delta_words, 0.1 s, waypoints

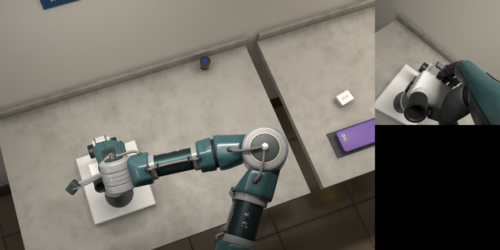R -166 1273 354, 2 99 -11, -37 11 92, 50, tips 15 16 124, 21 81 125, 4 81 125, -13 81 122, -27 79 109. Base. Camera 2373, 3 94 35, 100 -3 0

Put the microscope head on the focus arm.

R right 1 down 1 near 1 cw 1 close 14t502541486i500477495m500487497r501495499l500498500 B500500500
